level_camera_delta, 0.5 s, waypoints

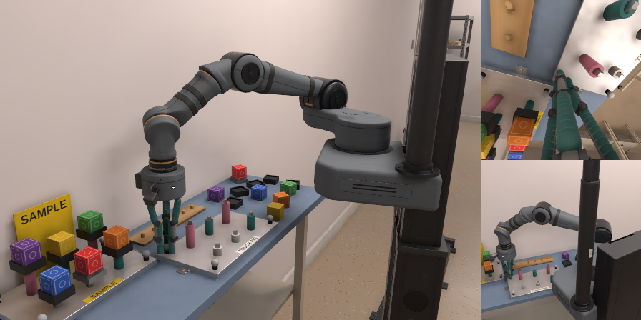R -176 512 959, -1 100 0, 83 1 56, 16. Base. Camera 543, 0 29 96, 100 0 0

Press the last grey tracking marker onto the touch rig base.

R500500500500500500485 B500500500
